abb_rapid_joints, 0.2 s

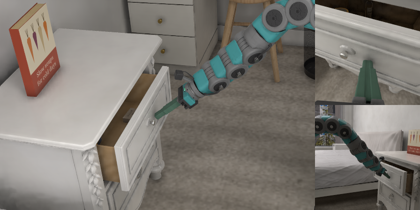R joints 6 10 9 28 115 6 30, 752 -26 66, 77 24 -59, 30 -96 0, 0. Torso joints 130. Camera 233 1282 1072, 30 -77 -57, -95 -31 -9
MoveAbsJ [6.3,10.2,9.4,27.7,115.5,5.7,29.8], vmax, fine, tool0;
g_MoveTo 0.0;
Set_torso [130.1];

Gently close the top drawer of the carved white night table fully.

MoveAbsJ [4.3,11.4,9.9,26.3,115.5,5.6,30.9], vmax, fine, tool0;
g_MoveTo 1.4;
